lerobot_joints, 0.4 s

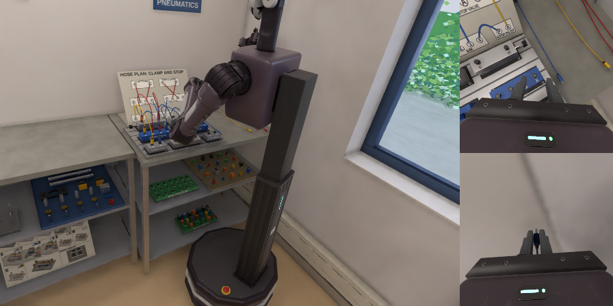R joints 19 61 24 81 -48 -46 -92, 576 -711 1232, 71 -53 -46, -69 -66 -29, 13. L joints 30 4 -51 100 -67 -63 73, 422 -160 976, 34 -47 -82, -82 -58 -1, 40. Torso joints 815. Base. Camera -458 1032 1612, 43 -75 -51, -82 -56 14
{"right_j1.pos": 19.0, "right_j2.pos": 61.3, "right_j3.pos": 24.2, "right_j4.pos": 80.8, "right_j5.pos": -47.6, "right_j6.pos": -46.2, "right_j7.pos": -91.7, "right_grip.pos": 11, "left_j1.pos": 30.4, "left_j2.pos": 3.8, "left_j3.pos": -51.2, "left_j4.pos": 100.0, "left_j5.pos": -66.6, "left_j6.pos": -62.6, "left_j7.pos": 72.7, "left_grip.pos": 36, "t1.pos": 815.0, "forward.pos": 0.0, "left.pos": 0.0, "turn_left.pos": 0.0}

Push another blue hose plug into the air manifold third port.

{"right_j1.pos": 19.0, "right_j2.pos": 61.3, "right_j3.pos": 24.1, "right_j4.pos": 80.7, "right_j5.pos": -47.7, "right_j6.pos": -46.2, "right_j7.pos": -91.6, "right_grip.pos": 0, "left_j1.pos": 30.4, "left_j2.pos": 3.8, "left_j3.pos": -51.2, "left_j4.pos": 100.0, "left_j5.pos": -66.6, "left_j6.pos": -62.6, "left_j7.pos": 72.7, "left_grip.pos": 36, "t1.pos": 815.0, "forward.pos": 0.0, "left.pos": 0.0, "turn_left.pos": 0.0}
